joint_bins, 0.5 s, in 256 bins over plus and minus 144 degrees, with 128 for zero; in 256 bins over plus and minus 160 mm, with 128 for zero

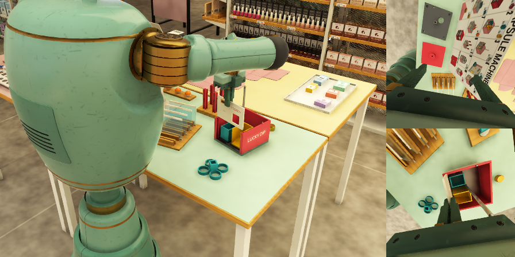R joints 86 24 -102 83 -122 89 -42, 500 -114 186, 0 -1 -100, 97 -23 0, 3. L joints 113 67 -108 104 131 -106 -21, 437 374 341, 0 0 -100, 100 0 0, 110. Torso joints 416. Base. Camera -552 -787 831, 67 53 -52, 62 -78 0

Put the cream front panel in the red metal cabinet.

127 129 128 129 128 127 127 1 128 128 128 128 128 128 128 255 128 128 128 128
